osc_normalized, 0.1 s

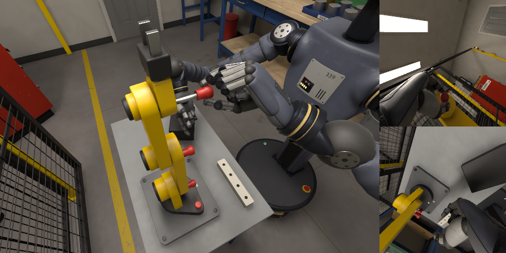R 577 -96 214, 9 98 -17, 3 -17 -98, 25, tips 15 19 124, 15 75 125, 6 44 74, -10 40 66, -22 39 59. L 597 61 506, 72 -61 -33, 2 50 -87, 9, tips 15 -29 124, 15 -62 125, 6 -45 63, -11 -43 56, -22 -42 51. Camera 733 285 726, -25 -59 -77, -90 44 -4

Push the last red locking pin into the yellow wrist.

[0.000, 0.000, 0.000, 0.000, 0.000, 0.000, 0.47, 0.000, 0.000, 0.000, 0.000, 0.000, 0.000, 0.000, 0.000, 0.000, 0.000, 0.000, 0.000, 0.000, 0.000, 0.000, 0.003, 0.000, 0.000, 0.000, 0.000, 0.000, 1.00, 0.000, 0.000, 0.000, 0.000, 0.000, 0.000, 0.000, 0.000, 0.000, 0.000, 0.000, 0.000, 0.000, 0.000, 0.000]
